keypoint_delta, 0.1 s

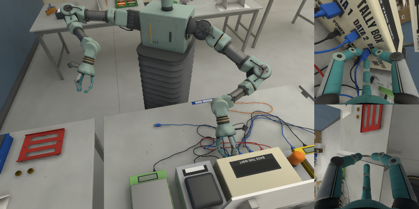R -452 710 755, -29 67 -68, 26 74 62, 27, tips 0 -21 146, 19 11 147, -18 11 147. L 317 820 397, 15 53 -83, 9 -85 -53, 27, tips 0 22 146, 18 -11 146, -18 -11 147. Base. Camera 934, -3 75 66, 100 4 0

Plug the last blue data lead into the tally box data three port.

R500500500 L497485529490499496492506501t500504501i500500500m499500500 B500500500
